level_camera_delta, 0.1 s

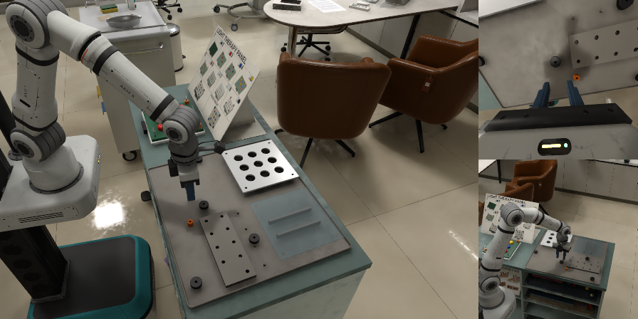R -127 691 647, 0 100 1, 26 1 -97, 34. Base. Camera 781, 1 66 75, 100 -1 0

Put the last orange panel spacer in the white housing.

R504509460499497500500 B500500500
